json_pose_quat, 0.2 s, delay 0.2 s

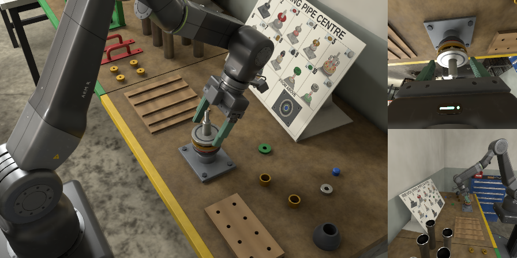R 484 30 106, -50 0 -86, 0 -100 0, 84. Base. Camera 114 -599 809, 34 64 -69, 87 -48 -2
{"arm": {"position": [0.484, 0.030, 0.106], "rotation": [0.001, -0.965, -0.001, 0.260], "gripper": 0.084}, "base": [0.000, 0.000, 0.000]}

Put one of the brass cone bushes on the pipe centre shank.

{"arm": {"position": [0.519, 0.025, 0.127], "gripper": 0.089}}
